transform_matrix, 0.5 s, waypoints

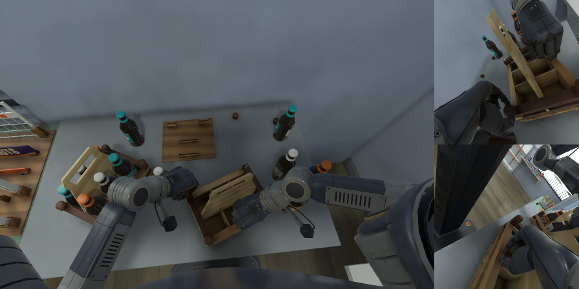R 210 -104 87, 9 5 -99, -36 93 1, 0, tips 15 36 124, 16 57 125, 6 44 74, -9 40 67, -21 39 59. L 307 66 113, 1 -1 -100, -58 82 -1, 12, tips 15 -28 124, 17 -65 125, 7 -45 70, -10 -42 62, -22 -40 56. Base. Head -6 60. Camera 97 -7 774, 50 -5 -87, -10 -99 0
right matrix: -0.928 -0.360 0.095 0.210 -0.358 0.933 0.046 -0.104 -0.105 0.009 -0.994 0.087; gripper: 0.000; thumb: 0.015 0.036 0.124; index: 0.016 0.057 0.125; middle: 0.006 0.044 0.074; ring: -0.009 0.040 0.067; little: -0.021 0.039 0.059
left matrix: -0.817 -0.577 0.006 0.307 -0.577 0.816 -0.006 0.066 -0.002 -0.009 -1.000 0.113; gripper: 0.012; thumb: 0.015 -0.028 0.124; index: 0.017 -0.065 0.125; middle: 0.007 -0.045 0.070; ring: -0.010 -0.042 0.062; little: -0.022 -0.040 0.056
base: 0.000 0.000 0.000
head: -0.100 1.050

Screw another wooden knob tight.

right matrix: -0.929 -0.358 0.096 0.211 -0.356 0.934 0.037 -0.108 -0.103 0.000 -0.995 0.078; thumb: 0.014 0.036 0.124; index: 0.016 0.059 0.126; middle: 0.006 0.044 0.073; ring: -0.010 0.040 0.066
left matrix: -0.817 -0.577 0.006 0.308 -0.577 0.817 -0.005 0.066 -0.002 -0.008 -1.000 0.113; gripper: 0.000; thumb: 0.006 -0.040 0.123; index: 0.026 -0.052 0.124; middle: 0.007 -0.045 0.069; ring: -0.010 -0.042 0.061; little: -0.021 -0.040 0.056
head: -0.102 1.049
